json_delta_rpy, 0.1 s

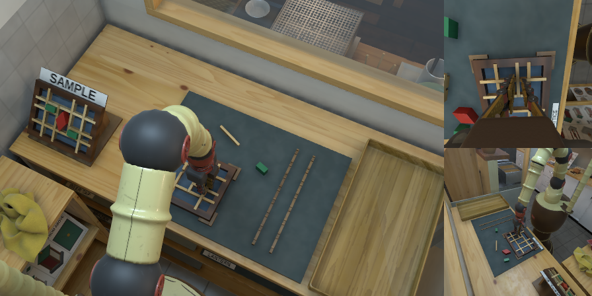R 456 185 53, 0 0 -100, -99 -16 0, 15. Camera 77 -187 1352, 35 28 -89, 59 -81 -2

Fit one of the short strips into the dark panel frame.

{"arm": {"position": {"x": -4.0, "y": -0.6, "z": 1.0}}}
